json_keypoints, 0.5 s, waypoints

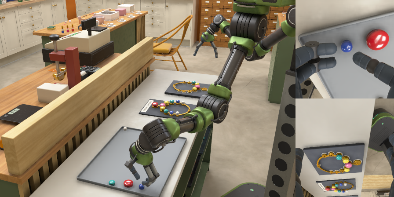R 700 -230 992, -14 22 -97, -84 -54 0, 126, tips 0 -75 146, 12 74 147, -12 74 147. L 45 812 857, -2 0 -100, 98 22 -2, 22, tips 0 20 130, 12 -19 130, -12 -19 131. Base. Camera -712 1380 1608, 72 -57 -41, -62 -79 0
{"right": {"points": [716.9, -255.5, 1107.9, 761.1, -189.9, 991.8, 638.4, -269.2, 992.2], "thumb": [0.0, -74.9, 145.6], "index": [11.5, 73.6, 146.7], "middle": [-11.5, 73.6, 146.7]}, "left": {"points": [47.1, 812.0, 976.9, 64.9, 816.1, 856.5, 24.4, 806.9, 857.3], "thumb": [0.0, 19.8, 129.6], "index": [11.5, -18.9, 130.4], "middle": [-11.5, -18.8, 130.5]}, "base": [0.0, 0.0, 0.000]}

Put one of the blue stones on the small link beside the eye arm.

{"right": {"points": [716.9, -255.7, 1107.9, 761.1, -190.0, 991.9, 638.4, -269.3, 992.2]}, "left": {"points": [51.4, 811.9, 969.9, 69.2, 815.9, 849.5, 28.6, 806.8, 850.4], "thumb": [0.0, 19.7, 129.4], "index": [11.5, -19.0, 130.3], "middle": [-11.5, -18.9, 130.4]}, "base": [0.1, 0.0, 0.000]}
